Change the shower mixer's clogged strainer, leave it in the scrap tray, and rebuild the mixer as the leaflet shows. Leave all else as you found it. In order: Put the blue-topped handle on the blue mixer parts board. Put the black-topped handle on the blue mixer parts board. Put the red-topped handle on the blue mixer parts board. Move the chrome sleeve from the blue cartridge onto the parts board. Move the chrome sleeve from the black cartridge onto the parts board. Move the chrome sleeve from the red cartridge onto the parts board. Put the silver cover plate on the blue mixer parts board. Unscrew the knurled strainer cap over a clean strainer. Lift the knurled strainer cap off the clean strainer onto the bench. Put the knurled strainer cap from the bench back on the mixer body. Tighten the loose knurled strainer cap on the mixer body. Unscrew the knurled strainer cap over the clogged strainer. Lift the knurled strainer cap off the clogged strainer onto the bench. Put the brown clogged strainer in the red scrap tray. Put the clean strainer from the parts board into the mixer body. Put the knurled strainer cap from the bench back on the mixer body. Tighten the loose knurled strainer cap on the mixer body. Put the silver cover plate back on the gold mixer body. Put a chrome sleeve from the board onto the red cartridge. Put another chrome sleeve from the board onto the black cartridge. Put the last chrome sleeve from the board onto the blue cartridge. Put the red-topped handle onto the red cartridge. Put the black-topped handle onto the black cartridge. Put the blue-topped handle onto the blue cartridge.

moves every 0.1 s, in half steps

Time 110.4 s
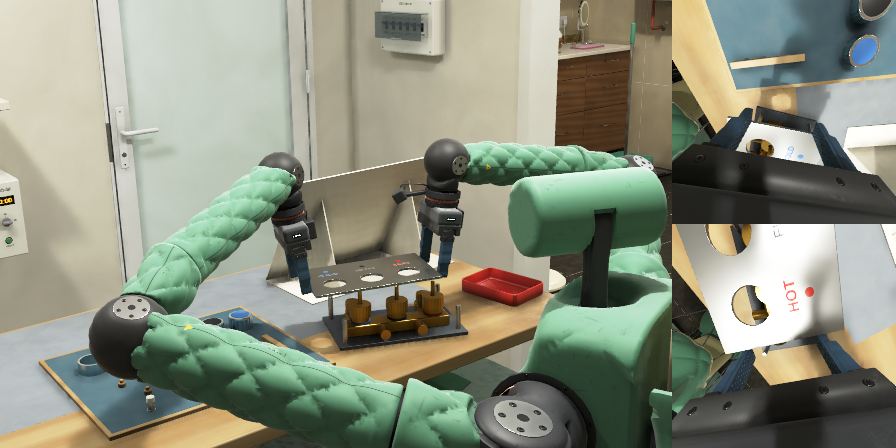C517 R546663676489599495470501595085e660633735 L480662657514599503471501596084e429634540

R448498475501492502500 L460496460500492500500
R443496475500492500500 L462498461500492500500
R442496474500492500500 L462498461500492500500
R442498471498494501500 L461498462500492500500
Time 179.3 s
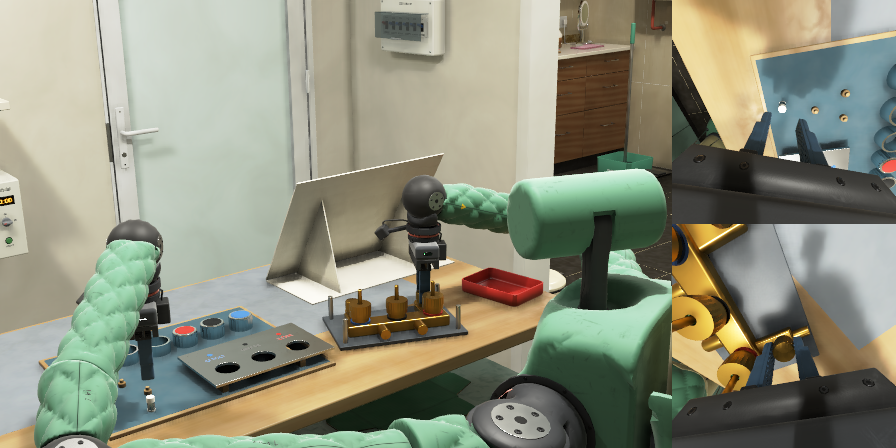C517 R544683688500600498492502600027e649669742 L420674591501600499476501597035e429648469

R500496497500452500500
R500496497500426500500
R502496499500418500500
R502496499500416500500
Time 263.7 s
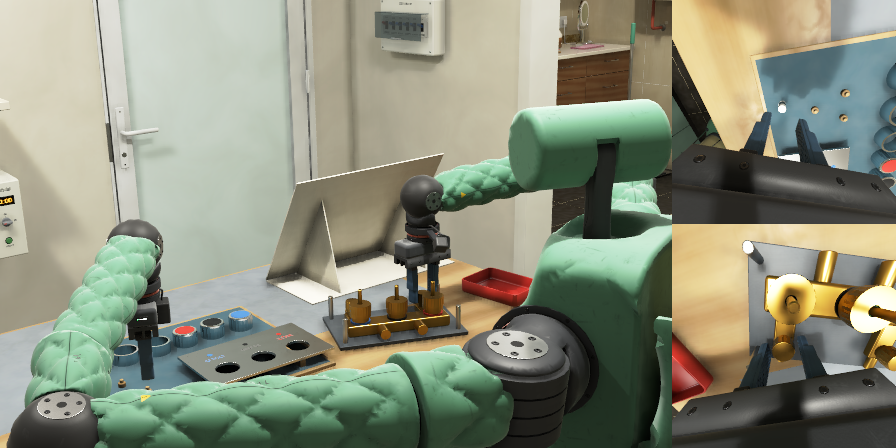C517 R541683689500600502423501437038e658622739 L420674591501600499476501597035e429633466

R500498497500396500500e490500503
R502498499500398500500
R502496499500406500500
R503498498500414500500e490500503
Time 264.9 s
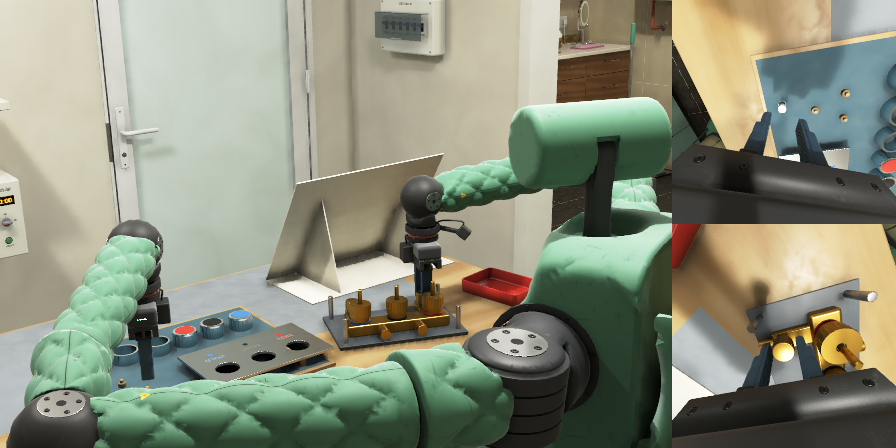C517 R541683687499600501521502402033e657623739 L420674591501600499476501597035e429633466

R500498497500500500495
hold
R500498497500500500495
hold
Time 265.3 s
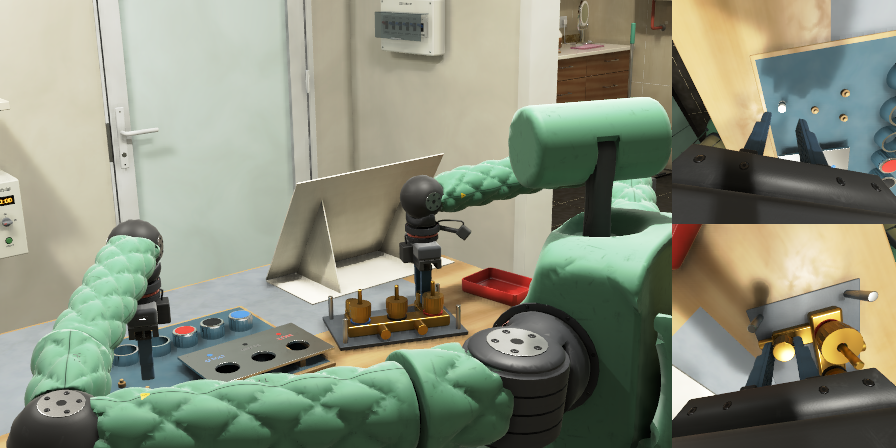C517 R541683687499600501521502402028e657623739 L420674591501600499476501597035e429633466

R502498496498500501495
hold
hold
R500498497500510500500
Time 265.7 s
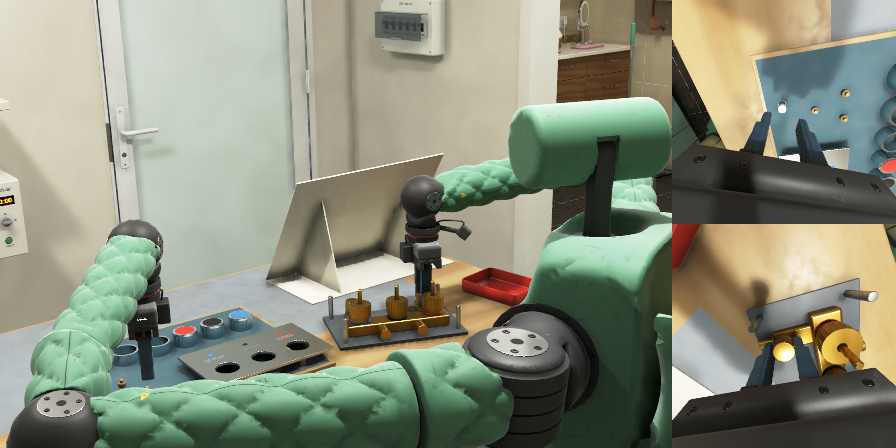C517 R541683687499600501521501402027e658623739 L420674591501600499476501597035e429633466

R500498497500520500500
R500498497500532500500
R500498497500542500500
R500498497500548500500
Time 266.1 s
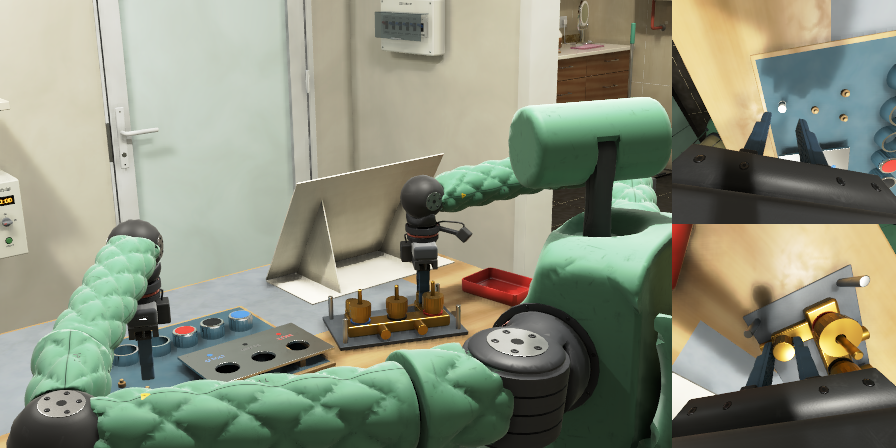C517 R541683688499600501501501400027e657624739 L420674591501600499476501597035e429633466

R502498496500554500500e488494501
R502498496500556500500
R502498496500558500500
R502498496500558500500
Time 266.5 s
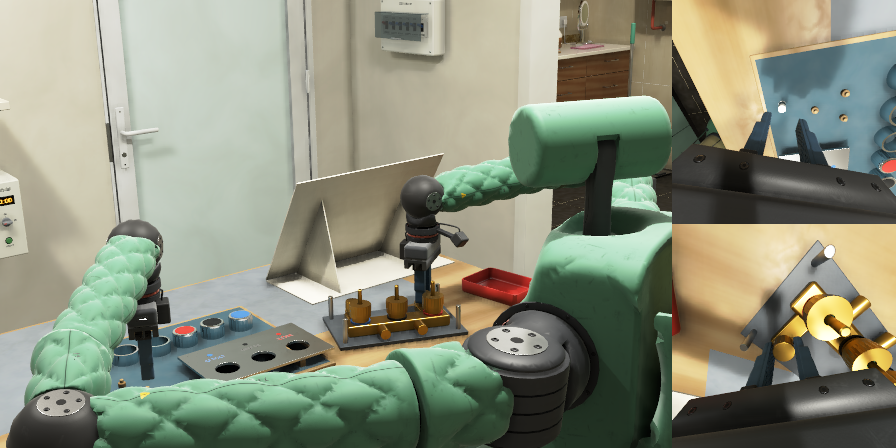C517 R541683688500600502461501408027e657623739 L420674591501600499476502597035e429632466

R502498496500556500500e488494501
R500498497500556500500
R500498497500556500500
R500498497500556500500
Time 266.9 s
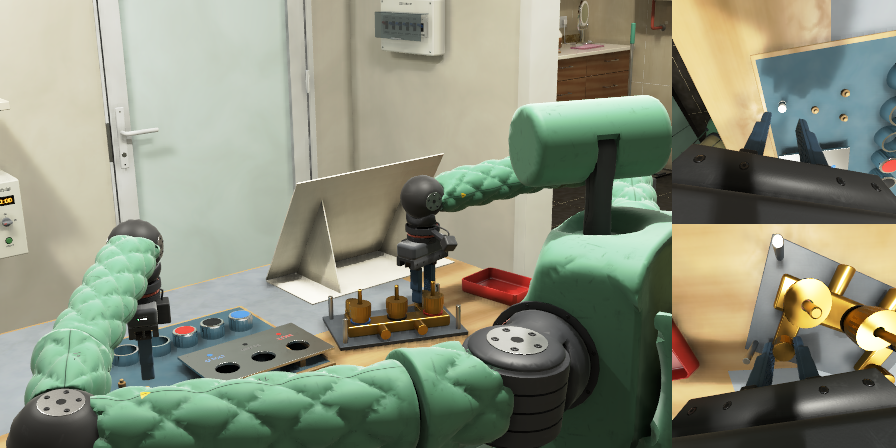C517 R541683689500600502428501430027e657623739 L420674591501600499476501597035e429632466

R500498497500556500500
R500498497500554500500e488492501
R499498496500556500500
R500498497500556500500
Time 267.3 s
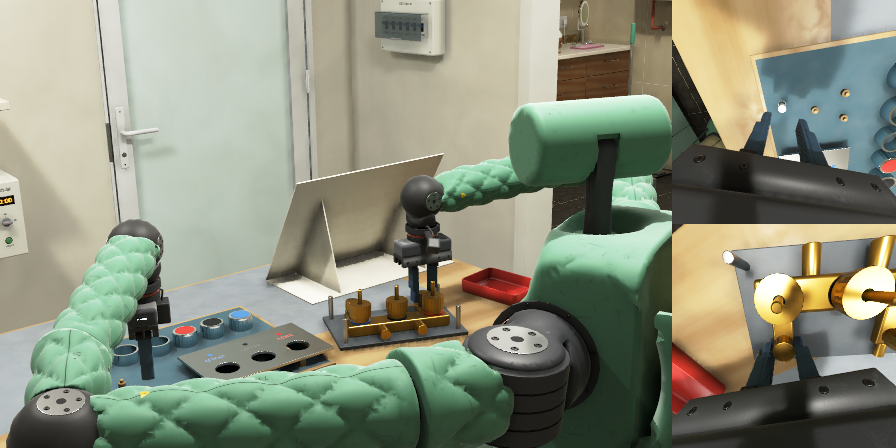C517 R542683689501600501406501465027e657622739 L420674591501600499476501597035e429632466

R500498497500556500500
R500498497500558500500e490494500
R500498497500556500500
R500498497500554500500
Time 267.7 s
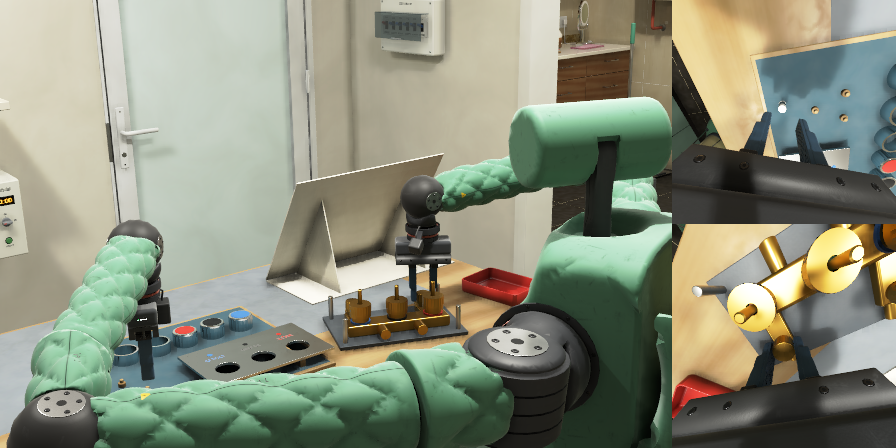C517 R542683689502600501400502504027e658622739 L420674591501600499476502597035e429633466

R500498497500556500500
R500498497500556500500
R500498497500556500500e488492501
R500498497500558500500
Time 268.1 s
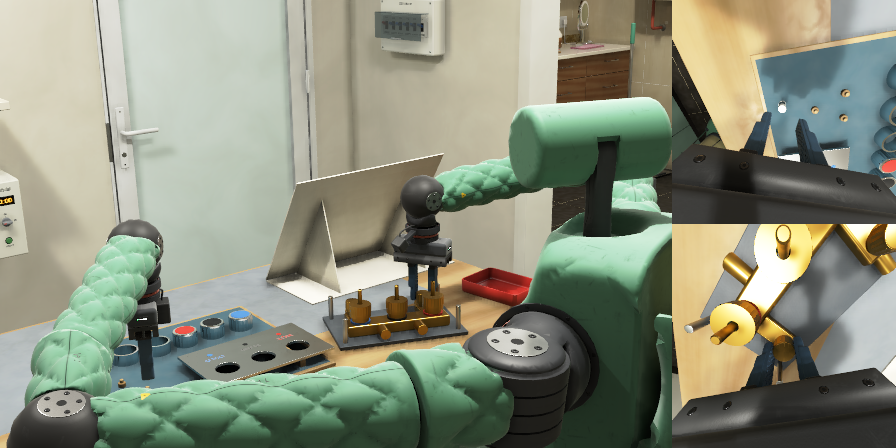C517 R543683689502600500410502544027e658622739 L420674591501600499476502597035e429633466

R500498497500556500500
R500498497500556500500
R500498497500556500500
R500498497500556500500e488492501
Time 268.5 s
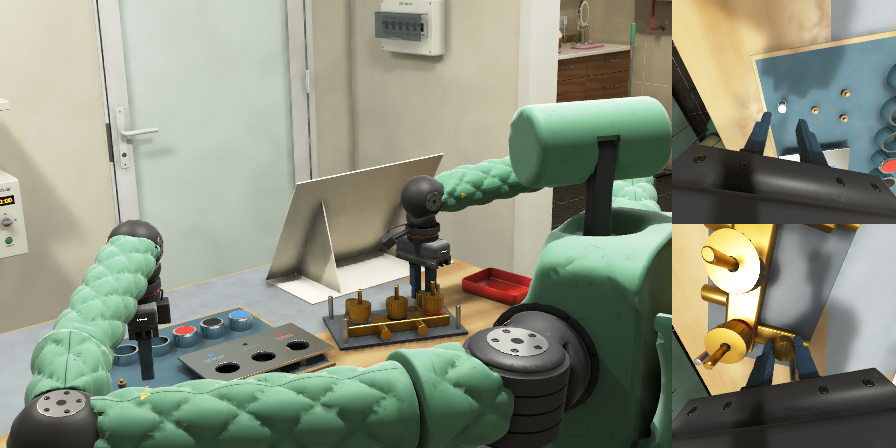C517 R543683689502600499435501576027e658622739 L420674591501600499476502597035e429633466

R500498497500556500500
R500498497500556500500
R500498497500556500500
R500498497500556500500e490494500
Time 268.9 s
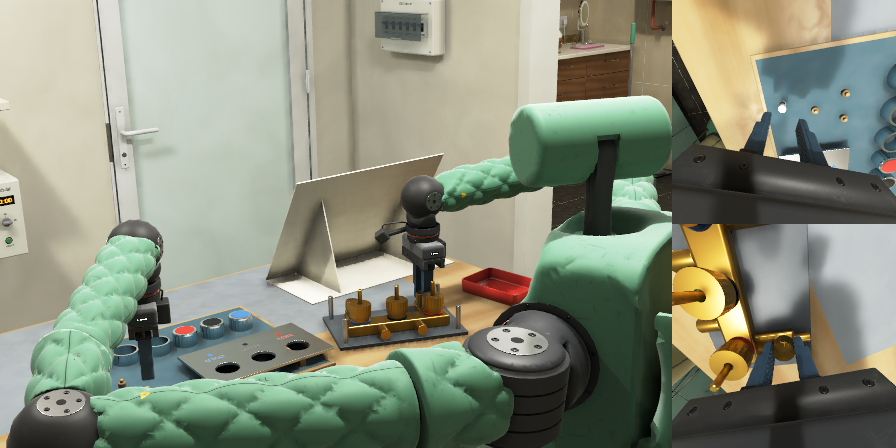C517 R543683689501600499470501595027e658621739 L420674591501600499476501597035e429632466

R500498497500556500500
R500498497500556500500
R500498497500556500500
R500498497500556500500e490492503
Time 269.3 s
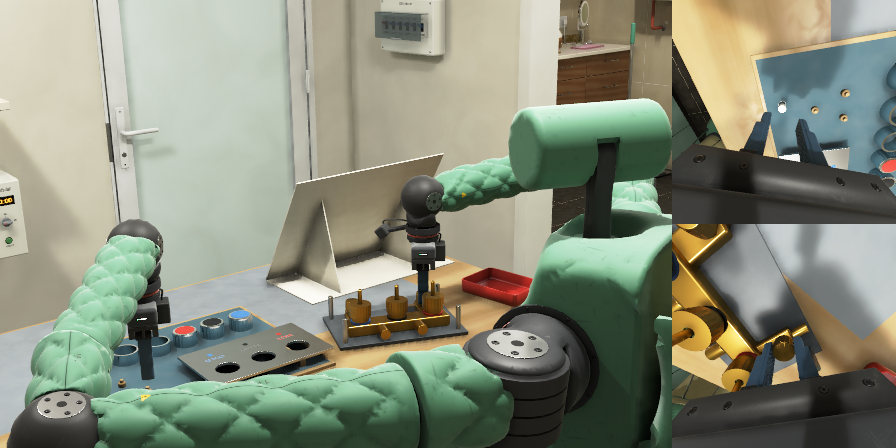C517 R544683688501600498510501599027e658621739 L420674591501600499476501597035e429633466

R500498497500558500500
R500498497500558500500
R500498497500554500500
R500498497500540500500
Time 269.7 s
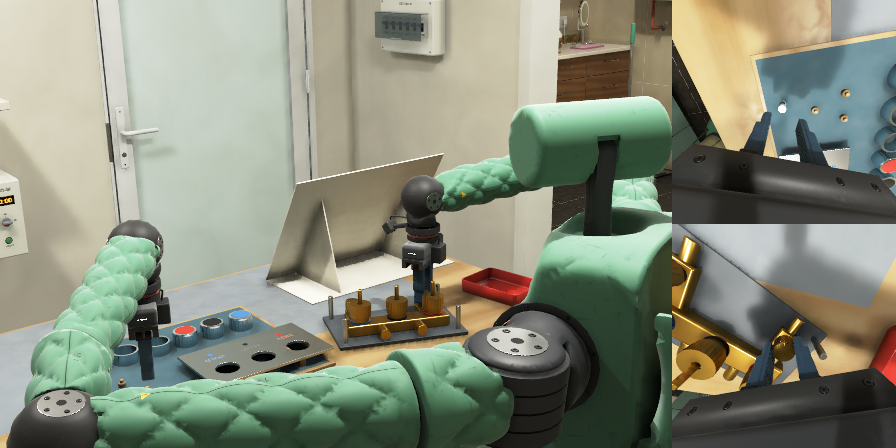C517 R544683688500600498549502587027e658620739 L420674591501600499476502597035e429633466

R500498497500526500500
R500498497500520500500
R500498497500520500500e490492500
R500498497500520500500
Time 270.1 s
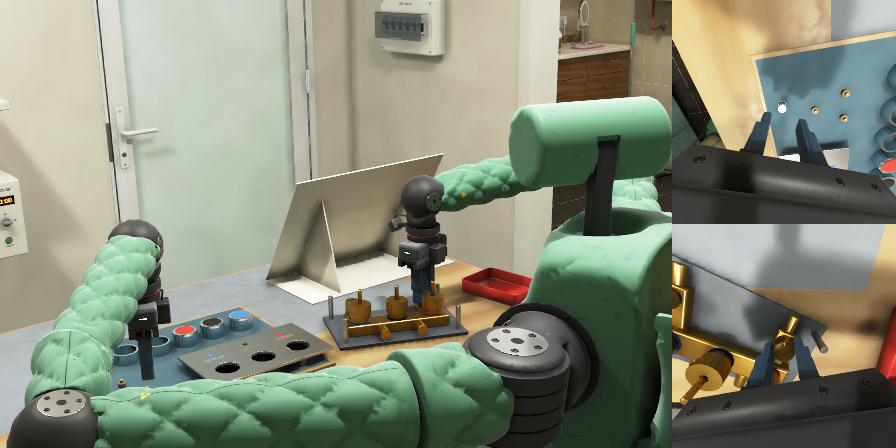C517 R544683687500600498563502578027e658620739 L420674591501600499476501597035e429633466

R500498497500520500500
R500498497500518500500
R500498497500518500500
R500496497500518500500
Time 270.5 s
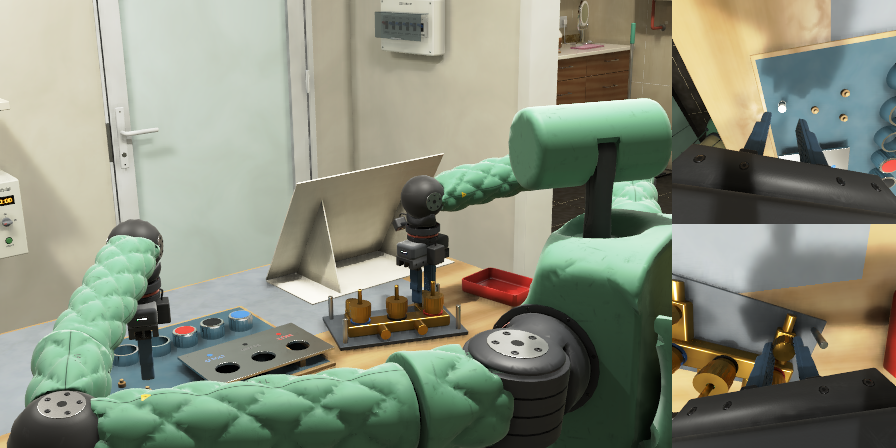C517 R543683687500600498573502569027e658620739 L420674591501600499476501597035e429633466

R500496497500520500500
R500498497500496500500
hold
hold
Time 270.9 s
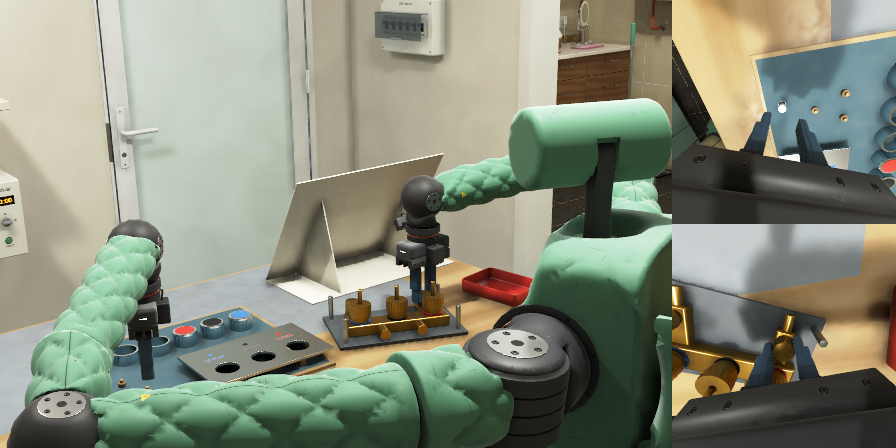C517 R543683687500600498574501567027e658620739 L420674591501600499476501597035e429633466

hold
hold
R500498497500502500500
R500498497500504500500
R500498497500506500500
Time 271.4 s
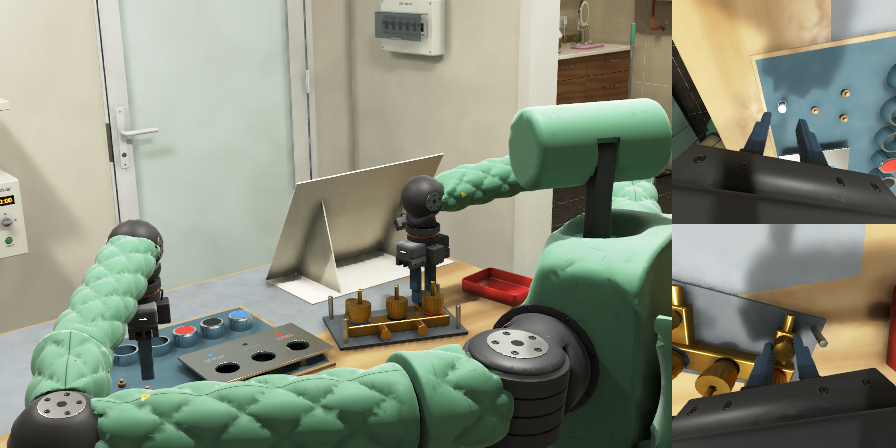C517 R543683687500600498574501567027e658620739 L420674591501600499476501597035e429633466

R500498497500508500500
hold
R500498497500506500500
hold
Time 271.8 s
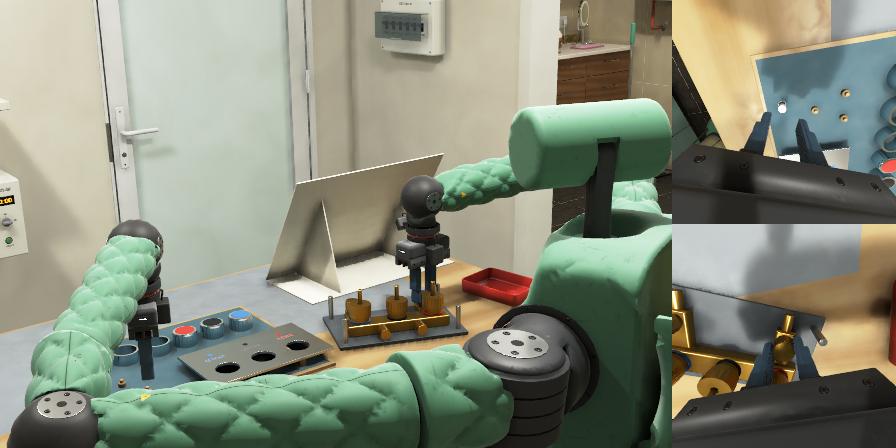C517 R543683687500600498577501564027e658620739 L420674591501600499476501597035e429633466

R502498499500504500500
hold
R502498499500504500500
R502498499500506500500
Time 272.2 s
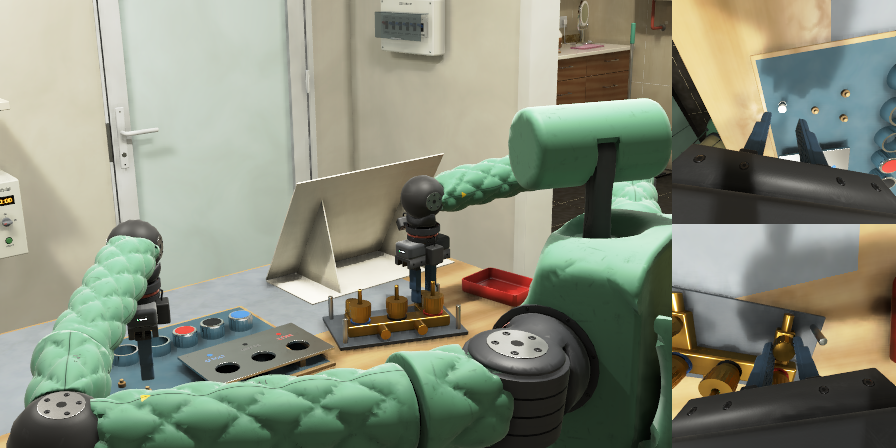C517 R543683687500600498578501562027e658620739 L420674591501600499476501597035e429633466

R502498499500506500500
R502498499500508500500
R502498499500510500500
R502498499500508500500
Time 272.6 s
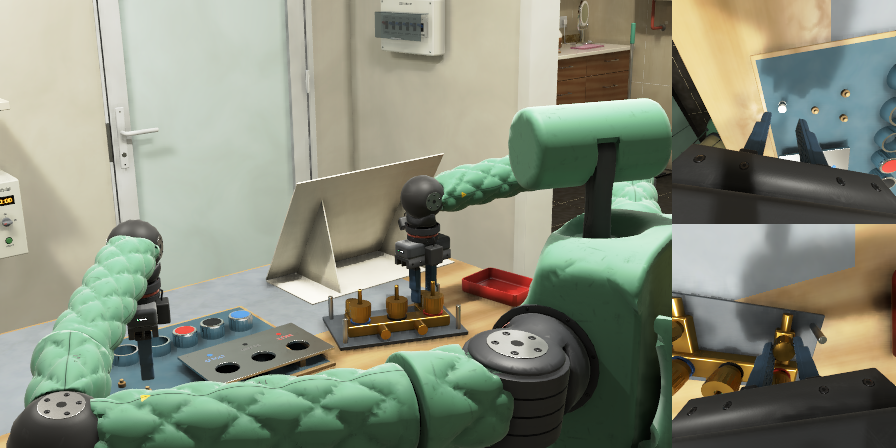C517 R543683687500600498581502558027e658620739 L420674591501600499476501597035e429633466

R502498499500506500500
R502498499500506500500
hold
R500498497501504502500
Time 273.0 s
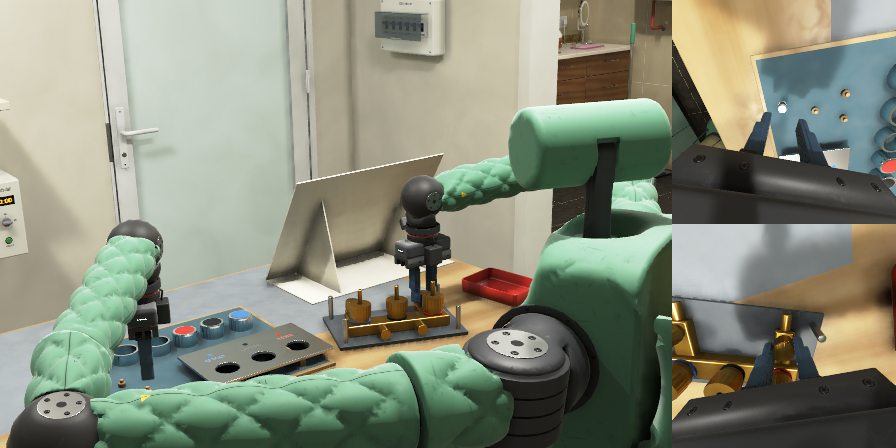C517 R543683687500600498583502556027e658621739 L420674591501600499476501597035e429633466

R500498497501504502500
R500498497500506500500
R500498497500510500500
R500498497500512500500
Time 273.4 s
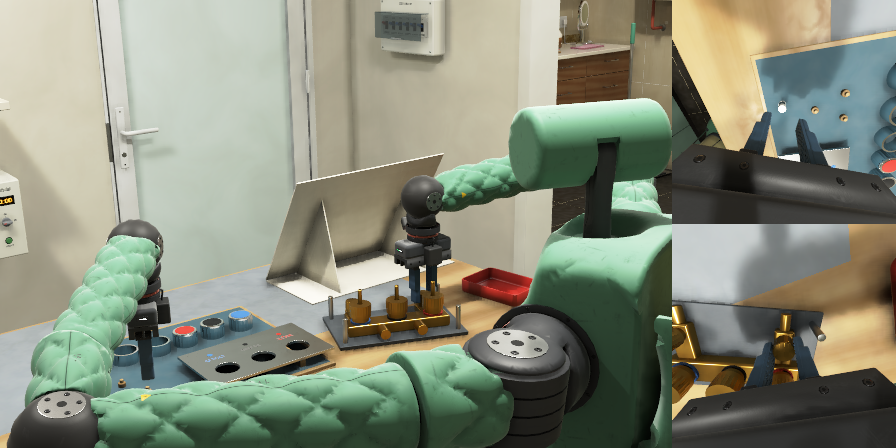C517 R543683687499600498585501552027e658620739 L420674591501600499476501597035e429633466

R500498497500510500500
R500498497500508500500
Re490490500
R500498497500504500500
